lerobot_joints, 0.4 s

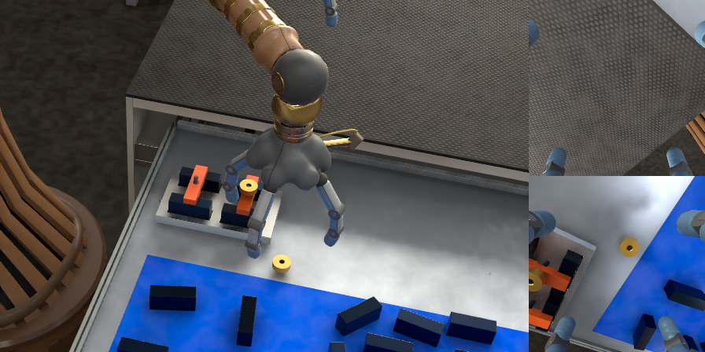R joints -33 83 94 73 95 84 -122, 819 -269 114, 0 0 -100, -16 -99 0, 163, tips 0 -93 179, 91 0 179, 0 90 179, -91 0 179. L joints 33 113 -104 102 -69 73 -26, 671 94 276, 0 0 -100, 0 -100 0, 195, tips 0 110 179, 110 0 179, 0 -110 179, -110 0 179. Torso joints 426. Camera 1051 -1281 1147, -19 71 -68, 94 33 8
{"right_j1.pos": -33.0, "right_j2.pos": 83.4, "right_j3.pos": 94.4, "right_j4.pos": 73.2, "right_j5.pos": 95.2, "right_j6.pos": 83.7, "right_j7.pos": -121.6, "right_grip.pos": 84, "right_thumb_x.pos": 0.0, "right_thumb_y.pos": -92.6, "right_thumb_z.pos": 179.0, "right_index_x.pos": 91.2, "right_index_y.pos": -0.1, "right_index_z.pos": 179.3, "right_middle_x.pos": 0.0, "right_middle_y.pos": 90.4, "right_middle_z.pos": 179.1, "right_ring_x.pos": -90.7, "right_ring_y.pos": 0.1, "right_ring_z.pos": 179.2, "left_j1.pos": 32.8, "left_j2.pos": 113.3, "left_j3.pos": -103.7, "left_j4.pos": 102.3, "left_j5.pos": -69.4, "left_j6.pos": 72.8, "left_j7.pos": -26.5, "left_grip.pos": 100, "left_thumb_x.pos": 0.0, "left_thumb_y.pos": 109.8, "left_thumb_z.pos": 178.8, "left_index_x.pos": 109.8, "left_index_y.pos": 0.0, "left_index_z.pos": 178.8, "left_middle_x.pos": 0.0, "left_middle_y.pos": -109.8, "left_middle_z.pos": 178.8, "left_ring_x.pos": -109.8, "left_ring_y.pos": 0.0, "left_ring_z.pos": 178.8, "t1.pos": 425.7}

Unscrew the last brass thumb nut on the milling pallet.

{"right_j1.pos": -34.3, "right_j2.pos": 84.1, "right_j3.pos": 95.4, "right_j4.pos": 74.9, "right_j5.pos": 94.4, "right_j6.pos": 83.2, "right_j7.pos": -92.7, "right_grip.pos": 70, "right_thumb_x.pos": 0.0, "right_thumb_y.pos": -81.5, "right_thumb_z.pos": 179.0, "right_index_x.pos": 73.4, "right_index_y.pos": -0.1, "right_index_z.pos": 179.3, "right_middle_x.pos": 0.0, "right_middle_y.pos": 72.8, "right_middle_z.pos": 179.1, "right_ring_x.pos": -73.1, "right_ring_y.pos": 0.1, "right_ring_z.pos": 179.2, "left_j1.pos": 32.8, "left_j2.pos": 113.3, "left_j3.pos": -103.7, "left_j4.pos": 102.3, "left_j5.pos": -69.4, "left_j6.pos": 72.7, "left_j7.pos": -26.5, "left_grip.pos": 100, "left_thumb_x.pos": 0.0, "left_thumb_y.pos": 109.8, "left_thumb_z.pos": 178.8, "left_index_x.pos": 109.9, "left_index_y.pos": 0.0, "left_index_z.pos": 178.8, "left_middle_x.pos": 0.0, "left_middle_y.pos": -109.9, "left_middle_z.pos": 178.8, "left_ring_x.pos": -109.8, "left_ring_y.pos": 0.0, "left_ring_z.pos": 178.8, "t1.pos": 425.7}
